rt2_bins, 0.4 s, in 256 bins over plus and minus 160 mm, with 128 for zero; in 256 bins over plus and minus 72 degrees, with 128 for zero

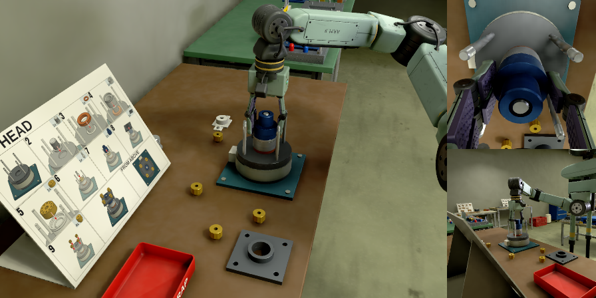R 643 -147 134, 0 0 -100, -100 -2 0, 55. Base. Camera 451 713 643, 28 -79 -55, -95 -32 -1

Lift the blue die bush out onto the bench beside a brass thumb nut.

0 128 128 129 128 128 128 163 128 128 128
